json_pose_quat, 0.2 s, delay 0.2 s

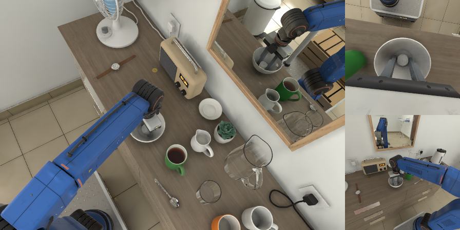R 700 119 22, 0 0 -100, 0 100 0, 43. Camera 507 -200 952, 31 31 -90, 83 -54 10
{"arm": {"position": [0.700, 0.119, 0.022], "rotation": [0.001, -0.001, 1.000, 0.001], "gripper": 0.043}}

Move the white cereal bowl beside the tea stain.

{"arm": {"position": [0.702, 0.121, 0.069], "gripper": 0.044}}
